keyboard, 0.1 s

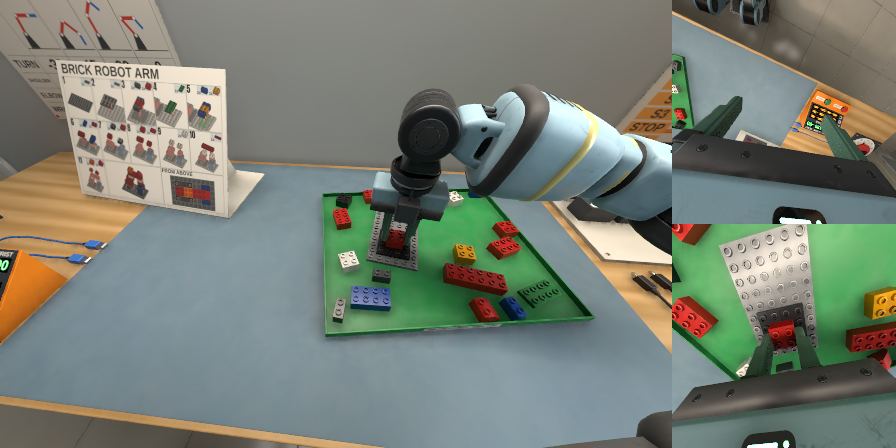R 115 321 287, 0 100 1, 97 0 -25, 30. L -364 44 57, 0 100 0, -100 0 -9, 110. Base. Head -5 45. Camera 362, 0 71 70, 100 0 0

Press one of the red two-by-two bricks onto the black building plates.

R> r3 x30
